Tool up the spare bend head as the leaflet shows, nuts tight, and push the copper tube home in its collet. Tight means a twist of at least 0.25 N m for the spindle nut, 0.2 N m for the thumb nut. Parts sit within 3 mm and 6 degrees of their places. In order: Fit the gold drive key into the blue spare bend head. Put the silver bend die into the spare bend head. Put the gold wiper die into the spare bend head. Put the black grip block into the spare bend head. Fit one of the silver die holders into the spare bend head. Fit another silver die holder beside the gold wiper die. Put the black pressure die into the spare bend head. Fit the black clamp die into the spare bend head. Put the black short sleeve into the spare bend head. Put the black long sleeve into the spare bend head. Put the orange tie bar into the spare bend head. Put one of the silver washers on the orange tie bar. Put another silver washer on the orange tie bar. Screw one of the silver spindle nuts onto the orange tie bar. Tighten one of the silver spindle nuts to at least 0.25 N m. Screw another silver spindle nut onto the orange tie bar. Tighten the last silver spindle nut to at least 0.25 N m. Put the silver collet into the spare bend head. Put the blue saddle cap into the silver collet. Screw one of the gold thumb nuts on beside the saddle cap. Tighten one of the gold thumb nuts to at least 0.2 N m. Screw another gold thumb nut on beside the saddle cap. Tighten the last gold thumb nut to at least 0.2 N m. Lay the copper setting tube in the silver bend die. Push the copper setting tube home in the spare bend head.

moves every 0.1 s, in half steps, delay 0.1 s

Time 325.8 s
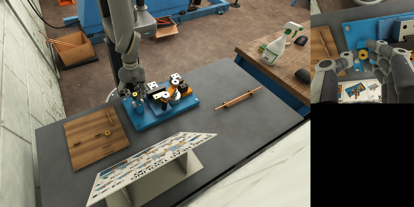C554 R478651376499600500600501498021t500478675i530516676m500523678r470515676e463506438

R504500498500614500500t500506498m500494499
R504500498500612500500r500502500
R504500498500612500500t500505498i500501500m500495498
R501500497500612500500m500495498
R501500497500612500500i500501500
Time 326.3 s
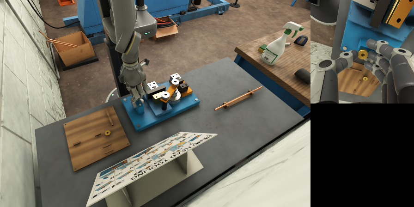C554 R479651376500600501545501411022t500478676i530518677m500523678r470517677e471506439

R500498496498612501500t500507498
R498498496498614501500t500508498i500499500m500494499r500499500
R498500496500614500500t500509497
R498500496500612500500r500498500
R496500497498612501500m500494498r500499500
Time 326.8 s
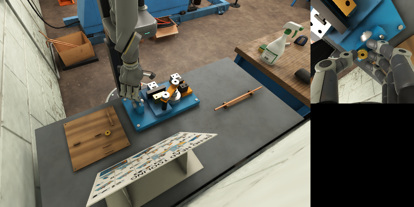C554 R480651376500600501451501413021t500478676i530517677m500523678r470517677e479507440

R496500497498612501500t500508497
R496500497498614501500t500507498m500495498r500501500
R495500498500614500500t500506498i500501500
R496500500500612500500e547512507
R496500500501612502500m500496499
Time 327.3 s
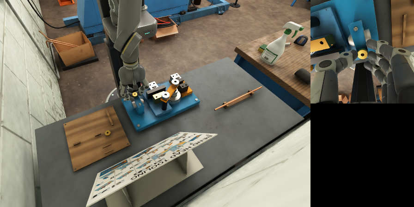C554 R480651375501600500400501503022t500477676i530517677m500522678r470517677e490509442

R496500502501614502500t500508498
R496500502498614501500t500508497
R496500502498614501500
R497500504501610502500
R497500504503606501500m500495499e564534509
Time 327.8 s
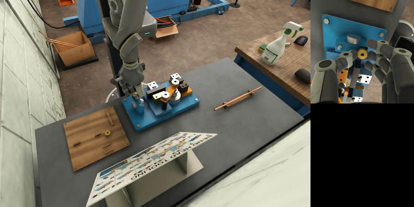C554 R479651375500600499466501594022t500477676i530518677m500522678r470517677e504515444

R497500504500606500500i500499500
R499500503500608500500
R499500503500598500500m500495498
R499500503501576502500e563550508
R499500503500546500500t500507498e553546506
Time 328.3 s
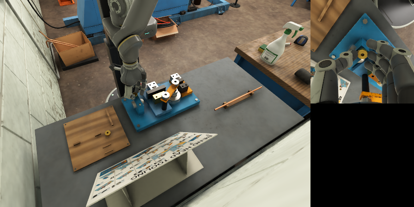C554 R479651375500600499549501587022t500478676i530517677m500523678r470517677e521527446

R501500502500520500500
hold
hold
hold
R502496504500484500500t500503499m500497499
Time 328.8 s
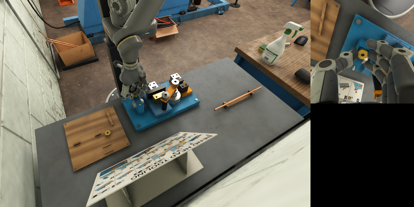C554 R479651375500600499562501579022t500478676i530517677m500523678r470517677e524530447

R500494504500462500500t500500499m500500501
R499490503502432499500t500499500i500502500m500502500r500502500
R501486502502404499500t500498500i500503500m500503500r500503500
R500488500500394500500t500497500i500505500m500505500r500505500
R498494501500392500500t500495500i500506501m500503500r500506501
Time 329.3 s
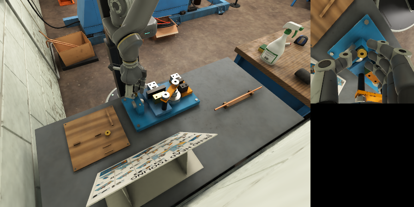C554 R479648375500600500495500600027t500475676i530520677m500526678r470520677e513520447

R500498500500392500500i500505501m500501500r500506501
R499498498500392500500i500504501
R499498498500394500500
R500498500500394500500i500502500r500502500
R500500500500392500500
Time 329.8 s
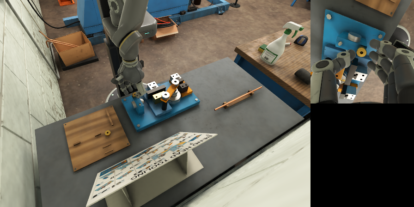C554 R479648375500600500411500545032t500471676i530526678m500527678r470526678e498511445

R500500500500392500500i500501500
R500500500502392499500
R500500500502392499500
R499500498499394498500
R500500500500394500500
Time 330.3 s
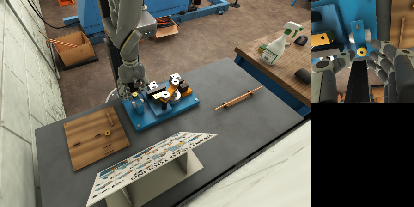C554 R479648375500600500411500454032t500471676i530526678m500527678r470527678e486507443

R500498500500392500500
R502498499500392500500
R500500500502392499500
R500500500502394499500
R500500500500394500500
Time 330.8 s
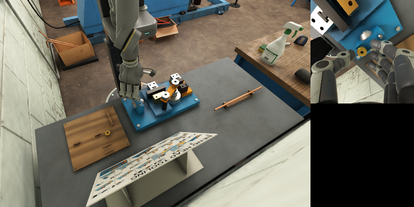C554 R479648376500600501496501400032t500471676i530526678m500527678r470527678e477506442

R500500500500392500500
R501500502500392500500
R502500499500392500500
R500500500500392500500
R500498500500394500500
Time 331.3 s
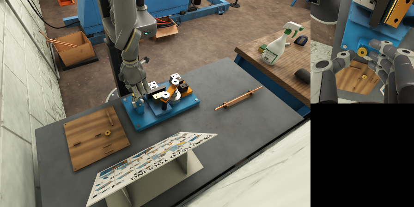C554 R479648376499600500585500447032t500471676i530526678m500527678r470527678e469505441

R500498500500394500500
R498500501500392500500
R499500503500392500500
R501502502500392500500
R500506500500392500500
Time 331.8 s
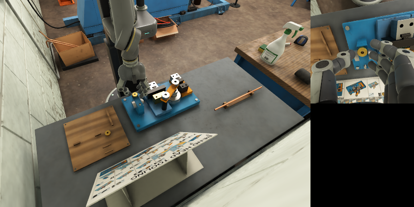C554 R479648376500600499583501556032t500471676i530526678m500527678r470527678e462505440

R500510500501392502500
R500512500501392502500
R498512501502396499500
R498506501502418499500
R498502501500442500500e469506494
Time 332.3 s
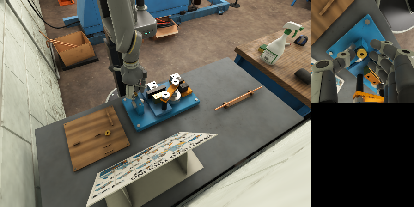C554 R479651375500600500500500600032t500471676i530526678m500527678r470527678e455507436

R501500502499468498500
R500500500
R500500500500500500500
hold
Rt500504500i500496500m500495500r500497500
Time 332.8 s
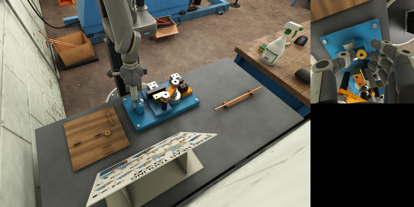C554 R479651376500600500485500599032t500471676i530526678m500527678r470527678e452508436

R499500498500502500500t500505500m500494500r500496500
R499500498500504500500t500505500i500496500m500494500e492502497
R500500500500504500500t500499500i500496500m500496500r500496500e487502498
R501500502500506500500t500501499i500501500m500499499r500501500e490502498
R501500502500512500500t500509497i500497499m500495498r500498499e497500499
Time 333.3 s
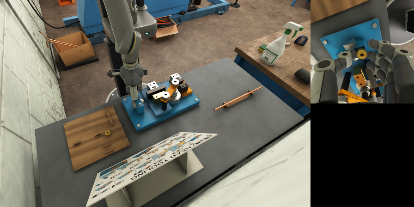C554 R479651375500600500488500599025t500474676i530521678m500522679r470522678e450508435

R500500500500520500500t500517494i500494498m500492497r500494498
R500500500500536500500t500522491i500490497m500489496r500490497
R501498502500556500500t500519492m500488496
R500498504500582500500t500517494m500487496
R503500505500600500500t500513496i500499500r500499500
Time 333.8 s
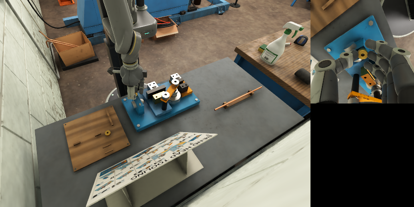C554 R478651375500600499534501594020t500480674i530512675m500523678r470513675e454507436

R503502505500606500500t500511497i500501501r500501501
R503502505500608500500t500508497i500503501m500488496r500503501
R505502504500608500500t500507498i500503501m500491497r500504501
R504502503502608499500t500505499i500504501m500492498r500504501
R503502501502608499500m500490497
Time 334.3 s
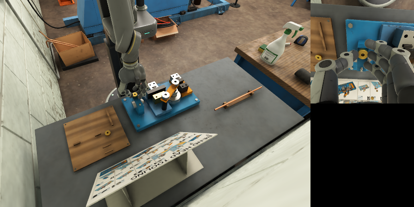C554 R478651376499600499598501518021t500479675i530515676m500523678r470517676e461506437

R503502501500606500500
R502502499500606500500m500491497
R502502499500608500500
R502502499500610500500
R501502497498612501500
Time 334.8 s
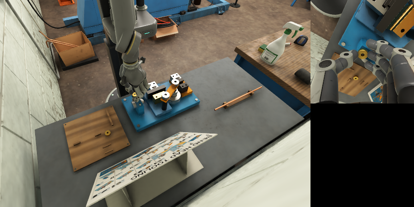C554 R479651376499600500573501432021t500478675i530517676m500523678r470518676e469506439

R501502497497612499500
R499502498499612498500
R498502496500612500500
R496502497498614501500
R497502499498614501500
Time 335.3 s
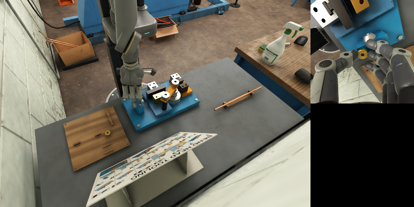C554 R480651376500600500464500407021t500478675i530517676m500522678r470518676e477507440

R497502499500612500500
R496504500500612500500
R496504500498614501500
R496502500498614501500
R496502502500612500500
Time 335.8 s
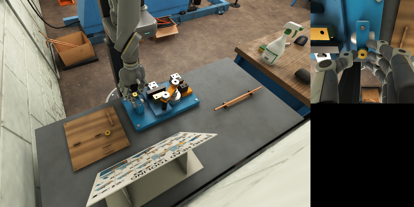C554 R480651375500600500402500478021t500478676i530517676m500522678r470518676e486508442

R495504503500614500500
R496502502501614502500
R497502504501612502500
R497504504501612502500
R497504504501612502500
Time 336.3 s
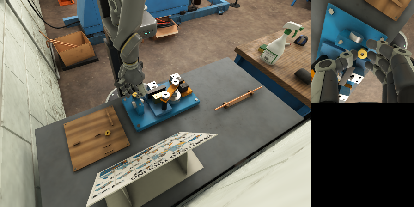C554 R479651375501600500444501583021t500477676i530517676m500522678r470518676e498512443

R500502504500608500500
R500502504500604500500e566536510
R500504504501608502500
R502504504501602502500m500493498
R499504503500580500500e571556506
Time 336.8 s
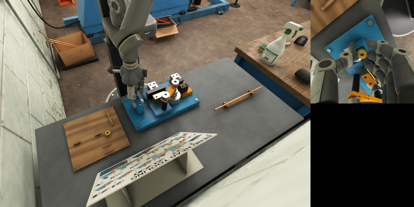C554 R479651375500600499533501595021t500477676i530517676m500521678r470518676e515522446

R499502503502554499500e566556506
R501502502500526500500
R499504503500506500500
R499502503
hold
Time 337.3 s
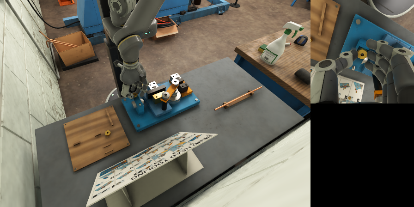C554 R479651376500600499562501578021t500478676i530517676m500522678r470518676e524529447

R501502502502494499500t500504499m500495499
R501500502502480499500t500501500m500499500
R502496504500456500500t500499500i500501500m500501500r500501500
R500490504500424500500t500497500i500503500m500502500r500503500
R498486501500400500500t500497499i500505500m500504499r500505500
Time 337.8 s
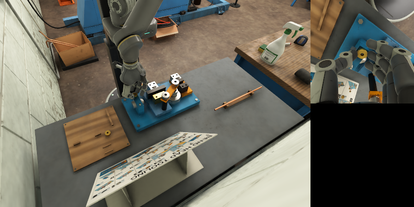C554 R479650376500600499540501592023t500475676i530518676m500522678r470518676e518524447

R499490498500392500500t500497499m500504500r500504500
R499496498500392500500t500497500i500504501r500503501
R500498500501392502500i500504501r500503501
R500498500501392502500i500504501r500503501
R499500498500392500500r500503501
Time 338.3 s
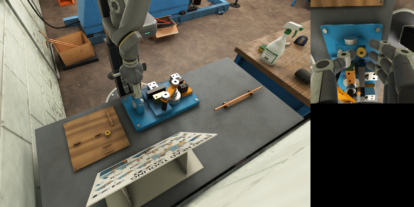C554 R479649376500600500441500581031t500472676i530524677m500526678r470524677e502513446

R497500499500392500500
R498498501502394499500
R500498500502394499500
R499500498500392500500
R499500498500392500500
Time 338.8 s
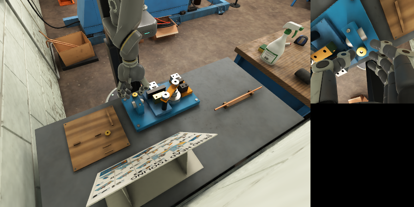C554 R479649376500600500401500489031t500472676i530526678m500526678r470526678e489508444

R500500500500392500500
R502500499500392500500
R502500499502394499500
R500500500502394499500
R500500500500392500500
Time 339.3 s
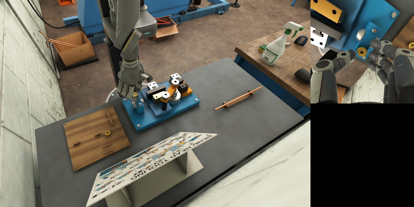C554 R479649376500600500461500408031t500472676i530526678m500526678r470526678e479506442

R500498500500392500500
R501498502500392500500
R500500500500392500500
R500500500502394499500
R503500501503394501500
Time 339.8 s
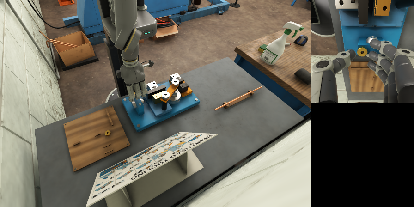C554 R479648376500600500568500427031t500472676i530526678m500526678r470526678e471505441

R503500501500392500500
R500500500500392500500
R498500501500392500500
R501500502500392500500
R501500502500394500500
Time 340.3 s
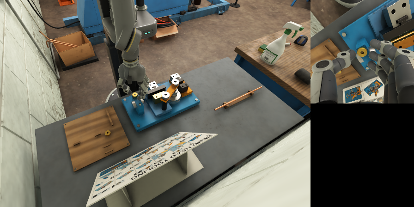C554 R479649376499600500599501513031t500472676i530526678m500526678r470526678e464505440

R499502503500392500500
R498506501500392500500
R497510499500394500500
R500512500501392502500
R500512500501400502500
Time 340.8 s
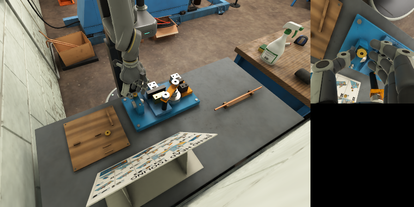C554 R479651376499600499528501596031t500472676i530526678m500526678r470526678e457506437

R500506500500422500500e469508489
R500502500502450499500
R498500501500478500500
Re489502501
hold
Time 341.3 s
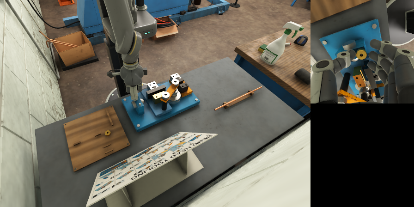C554 R479651376499600499486501599031t500472676i530526678m500526678r470526678e452508435

hold
hold
R502500499501502497500t500505500i500496501m500494500r500495500
hold
R498500501500504500500t500505500i500495500m500494500r500495500e490502498
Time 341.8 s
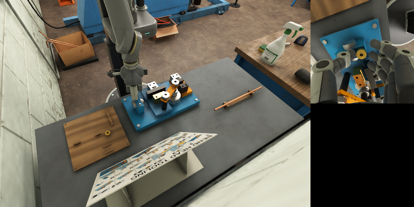C554 R479651375500600500487501599027t500473676i530524678m500524678r470524678e451508435

R499500503500506500500t500502499i500499499m500499499r500500499e489502497
R501500502500512500500t500508497i500497498m500496498r500498499e497500499
R500500500500520500500t500515494i500495498m500494497r500495498
R500500500500536500500t500517493i500494498m500493497r500494498
R499500503500558500500t500516493i500495498m500492497r500494498
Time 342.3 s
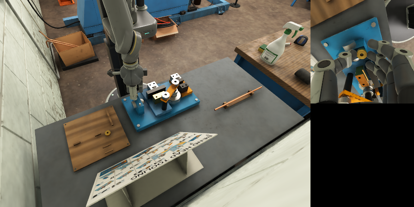C554 R479651375500600499500501600021t500477675i530518676m500522678r470519676e451508435

R500498504500582500500t500515494i500496499m500489497r500496499
R501498506502598499500t500514495
R503500505502606499500
R504500503500608500500t500513496
R504500503501608502500t500511496
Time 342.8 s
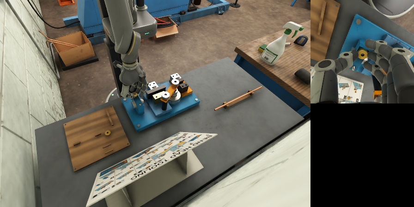C554 R478651375500600499576500565020t500479674i530514675m500523678r470514675e458507436

R504500503502608499500t500510497i500501501r500501501
R504500503500610500500t500509497m500489497
R503500501500612500500t500508498i500502501m500490497r500502501
R504500500500612500500t500507498
R504500498500612500500t500507498i500502500
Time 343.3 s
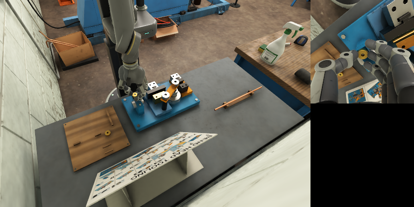C554 R479651376500600500590500456021t500478675i530515676m500523678r470515676e465506438

R502500499500614500500t500506498m500491497r500502500
R502500499500612500500
R499500498500612500500
R499500498500612500500
R499500498500612500500t500507498
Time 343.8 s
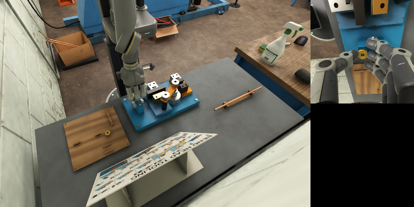C554 R479651376500600501512501401021t500478675i530517676m500523678r470517676e473507439

R499500498498612501500t500508498i500499500m500490497r500499500
R497500499498612501500
R497500499500612500500
R497502499500612500500t500507497m500491497
R496502502500612500500t500507498i500501501
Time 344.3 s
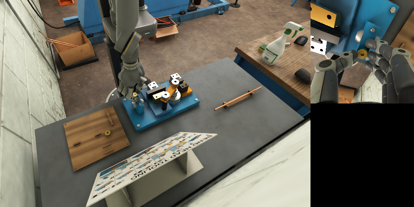C554 R480651376501600500412501453021t500478676i530516676m500522678r470516676e482508441

R496502502501610502500t500506498m500492498r500501501
R496502502501612502500
R499502503501612502500m500493498
R497502504500612500500t500505498
R497502504500612500500i500501500
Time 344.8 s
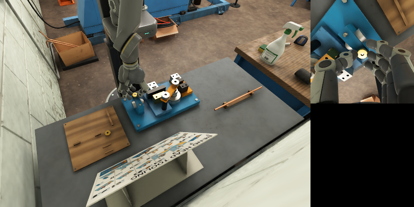C554 R480651375501600500411501546021t500477676i530517677m500522678r470517677e492510442

R497502504501612502500m500494498r500501500
R499502503501610502500
R499502503501612502500t500507498m500494498r500500499
R499502503502608499500t500508498i500499500m500493498r500499500e571538510
R501502502502604499500
